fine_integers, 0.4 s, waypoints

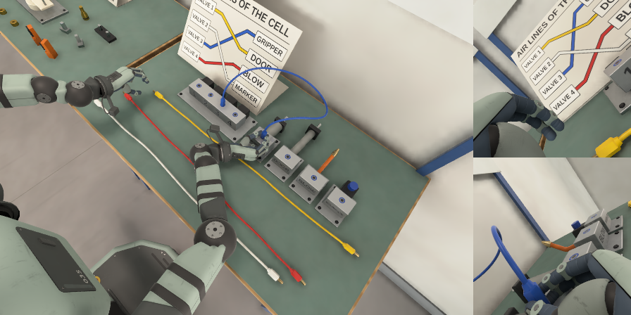R 688 -43 60, 100 3 -5, 3 -100 1, 9, tips 19 29 104, 21 50 106, 6 50 105, -9 36 47. L 542 368 73, 52 -3 -85, -84 -15 -51, 30, tips 13 -18 105, 20 -61 105, 6 -61 105, -8 -34 56. Base. Camera 292 -237 738, 37 26 -89, 68 -73 7
68792,-4348,6050,-22700,-492,-21537,851,1922,2892,10375,2099,5012,10583,595,4993,10531,-853,3618,4688,54163,36757,7256,-20728,17909,-6104,3036,1318,-1806,10478,2036,-6107,10549,565,-6097,10517,-822,-3369,5562,0,0,0

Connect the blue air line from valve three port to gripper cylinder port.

68769,-4266,6318,-22786,-560,-21283,0,1867,3374,10235,2045,4708,10483,524,4737,10432,-851,3621,4681,54275,36816,7181,-20737,17915,-6102,3119,1291,-1734,10486,2039,-6117,10484,561,-6153,10593,-820,-3369,5572,-37,25,1
